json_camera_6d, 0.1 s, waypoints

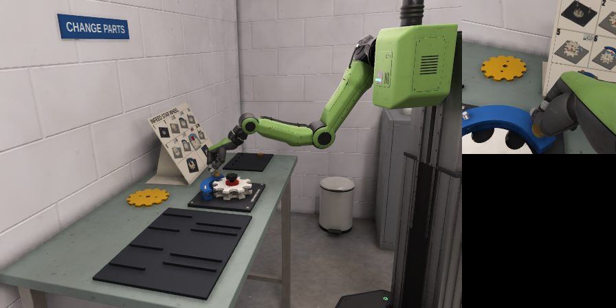R -62 68 1333, -14 99 -7, -88 -9 46, 0, tips 26 54 116, 17 53 124, 7 45 63, -10 43 56. Base. Camera 512, -5 -96 -29
{"arm": {"position": [-0.062, 0.068, 1.333], "rotation": [-0.446, -0.125, -0.886, -0.884, -0.094, 0.458], "gripper": 0.000, "thumb": [0.026, 0.054, 0.116], "index": [0.017, 0.053, 0.124], "middle": [0.007, 0.045, 0.063], "ring": [-0.010, 0.043, 0.056]}, "base": [0.000, 0.000, 0.000]}

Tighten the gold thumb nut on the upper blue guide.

{"arm": {"position": [-0.056, 0.068, 1.333], "rotation": [-0.447, -0.111, -0.887, -0.884, -0.092, 0.457], "gripper": 0.019, "thumb": [0.015, 0.019, 0.125], "index": [0.015, 0.073, 0.125], "middle": [0.007, 0.044, 0.070], "ring": [-0.010, 0.041, 0.063]}, "base": [0.000, 0.000, 0.000]}
